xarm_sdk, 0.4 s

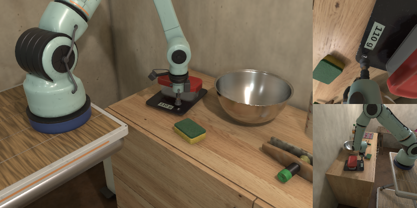R 668 -136 45, 0 0 -100, 68 73 0, 40. Camera -47 -787 629, 58 63 -52, 72 -70 -3
arm.set_servo_cartesian([667.5, -135.8, 44.5, 179.8, -0.1, 137.1])
arm.set_gripper_position(850)

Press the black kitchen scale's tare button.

arm.set_servo_cartesian([638.6, -130.5, 116.2, 179.8, 0.0, 137.1])
